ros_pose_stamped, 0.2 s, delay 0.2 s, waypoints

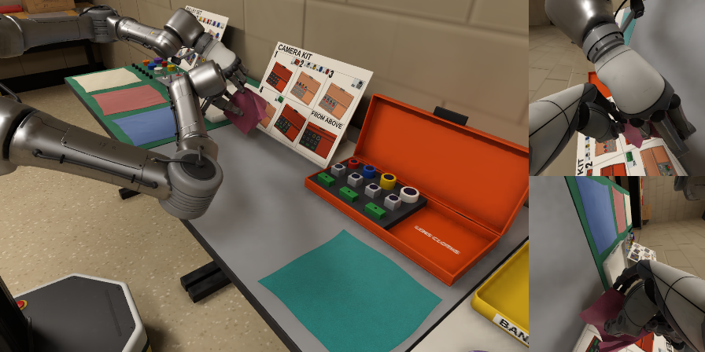R 696 4 126, 70 7 -71, -10 99 0, 61, tips 12 13 134, 26 89 135, 7 89 135, -11 43 71. L 731 -2 199, 64 6 -77, -10 100 0, 0, tips 18 -48 133, 28 -58 137, 5 -39 127, -11 -47 60. Base. Camera 225 -941 585, 44 70 -56, 85 -53 0
right_pose: {position: {x: 0.6962, y: 0.0044, z: 0.1263}, orientation: {x: -0.047, y: 0.923, z: 0.021, w: 0.382}}
right_gripper: {position: 0.0606}
right_thumb: {thumb_x: 0.0124, thumb_y: 0.0125, thumb_z: 0.1339}
right_index: {index_x: 0.0258, index_y: 0.0893, index_z: 0.1350}
right_middle: {middle_x: 0.0066, middle_y: 0.0894, middle_z: 0.1354}
right_ring: {ring_x: -0.0106, ring_y: 0.0434, ring_z: 0.0711}
left_pose: {position: {x: 0.7312, y: -0.0017, z: 0.1990}, orientation: {x: -0.046, y: 0.939, z: 0.017, w: 0.341}}
left_gripper: {position: 0.0000}
left_thumb: {thumb_x: 0.0181, thumb_y: -0.0476, thumb_z: 0.1332}
left_index: {index_x: 0.0283, index_y: -0.0584, index_z: 0.1370}
left_middle: {middle_x: 0.0050, middle_y: -0.0388, middle_z: 0.1274}
left_ring: {ring_x: -0.0107, ring_y: -0.0469, ring_z: 0.0602}
base: {forward: 0.0000, left: 0.0000, turn_left: 0.000}

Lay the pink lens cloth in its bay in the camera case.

right_pose: {position: {x: 0.6976, y: 0.0131, z: 0.1243}, orientation: {x: -0.047, y: 0.923, z: 0.021, w: 0.382}}
right_gripper: {position: 0.0605}
right_thumb: {thumb_x: 0.0126, thumb_y: 0.0123, thumb_z: 0.1339}
right_index: {index_x: 0.0258, index_y: 0.0895, index_z: 0.1350}
right_middle: {middle_x: 0.0065, middle_y: 0.0895, middle_z: 0.1354}
left_pose: {position: {x: 0.7311, y: -0.0023, z: 0.1994}, orientation: {x: -0.046, y: 0.939, z: 0.017, w: 0.342}}
left_gripper: {position: 0.0005}
left_thumb: {thumb_x: 0.0224, thumb_y: -0.0816, thumb_z: 0.1136}
left_index: {index_x: 0.0187, index_y: -0.0324, index_z: 0.1251}
left_middle: {middle_x: 0.0048, middle_y: -0.0359, middle_z: 0.1251}
base: {forward: 0.0007, left: 0.0000, turn_left: 0.000}
